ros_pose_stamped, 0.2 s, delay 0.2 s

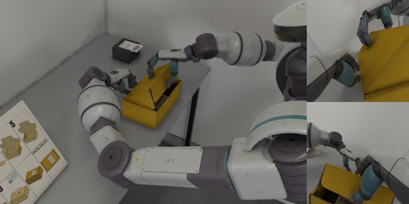R 633 -296 972, 29 30 -91, 95 1 30, 63, tips 17 0 152, 30 81 155, 6 85 155. L 744 -254 880, -22 -34 -91, -9 94 -33, 15, tips 20 -54 151, 29 -89 155, 6 -90 155. Base. Camera 156 753 1810, 32 -69 -65, -89 -45 4
right_pose: {position: {x: 0.6325, y: -0.2955, z: 0.9725}, orientation: {x: 0.671, y: 0.710, z: 0.213, w: 0.000}}
right_gripper: {position: 0.0630}
right_thumb: {thumb_x: 0.0168, thumb_y: 0.0000, thumb_z: 0.1524}
right_index: {index_x: 0.0299, index_y: 0.0812, index_z: 0.1549}
right_middle: {middle_x: 0.0059, middle_y: 0.0855, middle_z: 0.1547}
left_pose: {position: {x: 0.7443, y: -0.2541, z: 0.8803}, orientation: {x: 0.024, y: -0.978, z: 0.171, w: 0.117}}
left_gripper: {position: 0.0152}
left_thumb: {thumb_x: 0.0203, thumb_y: -0.0539, thumb_z: 0.1505}
left_index: {index_x: 0.0293, index_y: -0.0891, index_z: 0.1549}
left_middle: {middle_x: 0.0058, middle_y: -0.0898, middle_z: 0.1547}
base: {forward: 0.0000, left: 0.0000, turn_left: 0.000}

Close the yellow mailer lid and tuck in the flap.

right_pose: {position: {x: 0.6266, y: -0.2948, z: 0.9617}, orientation: {x: 0.660, y: 0.709, z: 0.244, w: 0.034}}
right_gripper: {position: 0.0585}
right_thumb: {thumb_x: 0.0168, thumb_y: 0.0033, thumb_z: 0.1524}
right_index: {index_x: 0.0299, index_y: 0.0796, index_z: 0.1549}
right_middle: {middle_x: 0.0059, middle_y: 0.0849, middle_z: 0.1546}
left_pose: {position: {x: 0.7445, y: -0.2542, z: 0.8802}, orientation: {x: 0.024, y: -0.978, z: 0.171, w: 0.117}}
left_gripper: {position: 0.0155}
left_thumb: {thumb_x: 0.0199, thumb_y: -0.0539, thumb_z: 0.1504}
left_index: {index_x: 0.0297, index_y: -0.0899, index_z: 0.1549}
left_middle: {middle_x: 0.0059, middle_y: -0.0891, middle_z: 0.1546}
base: {forward: 0.0002, left: 0.0001, turn_left: 0.000}
